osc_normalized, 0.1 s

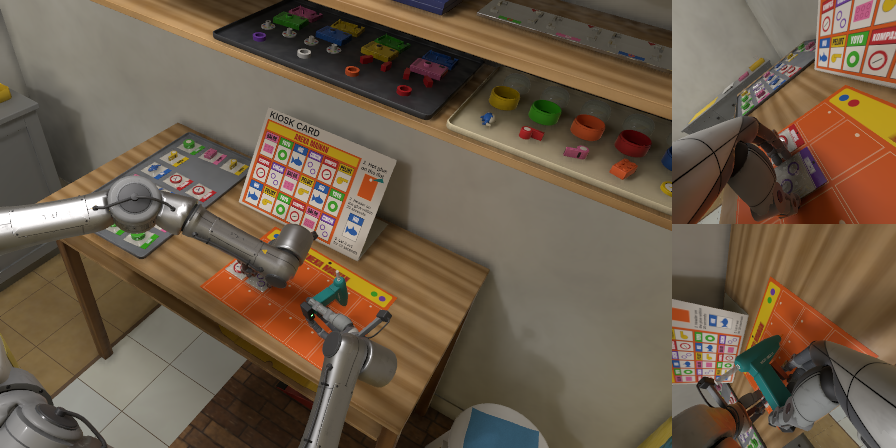R 665 -244 128, 2 100 5, 46 3 -88, 43, tips 14 26 137, 28 106 137, 8 65 129, -15 65 127. L 693 -21 21, 0 1 -100, 16 -99 -1, 46, tips 13 -18 134, 26 -80 136, 7 -81 135, -11 -44 68. Base. Camera 93 -716 1063, 58 45 -68, 68 -73 9

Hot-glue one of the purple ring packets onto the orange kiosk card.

[0.000, 0.000, 0.000, 0.000, 0.000, 0.000, 0.45, 0.000, 0.000, 0.000, 0.000, 0.000, 0.000, 0.000, 0.000, 0.000, 0.000, 0.000, 0.000, -0.001, -0.002, -0.004, 0.000, 0.000, 0.000, 0.39, 0.000, 0.000, 0.000, 0.000, 0.000, 0.000, 0.000, 0.000, 0.000, 0.000, 0.000, 0.000, 0.000, 0.000, 0.000]
